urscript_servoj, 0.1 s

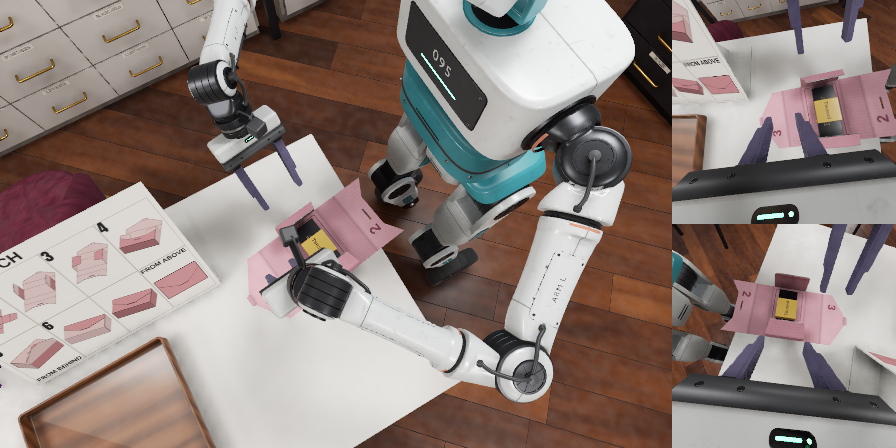R joints 72 36 -68 99 -84 80 -40, 449 -43 960, -8 48 -87, 99 16 0, 72. L joints 65 41 -58 100 -100 81 -31, 518 110 960, 18 -42 -89, -98 -15 -13, 42. Torso joints 375. Base. Camera 482 313 1793, -11 -27 -95, -88 48 -3
servoj([1.2546, 0.6295, -1.1925, 1.7308, -1.4694, 1.3989, -0.6951]) # right
rq_move(112) # right
servoj([1.1351, 0.7144, -1.0090, 1.7520, -1.7384, 1.4182, -0.5404]) # left
rq_move(171) # left
set_torso([0.375])
set_base([0.000, 0.000, 0.0000])

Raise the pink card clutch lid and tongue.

servoj([1.2726, 0.4957, -1.2416, 1.7154, -1.5451, 1.3792, -0.5774]) # right
servoj([1.1365, 0.6494, -1.0391, 1.6080, -1.8342, 1.3330, -0.6410]) # left
rq_move(251) # left
